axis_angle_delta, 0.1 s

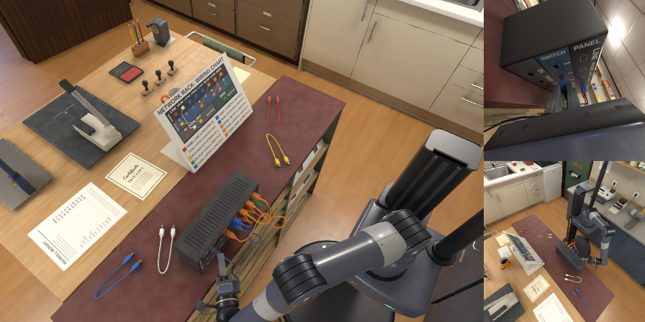R 360 -416 946, -71 -70 0, 0 0 100, 13. Base. Camera 619 -158 2005, -47 -33 -82, -58 82 0

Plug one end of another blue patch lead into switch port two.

position: -0.1 -0.1 0.0; gripper: 0.0
base: 0.0 0.0 0.0
